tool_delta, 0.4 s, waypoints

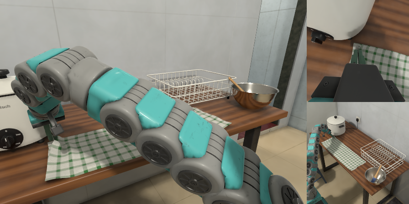R -331 300 506, -28 85 45, 80 -5 60, 2. Camera 341, 0 34 94, 100 1 0

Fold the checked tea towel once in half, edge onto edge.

R502500497499499500498
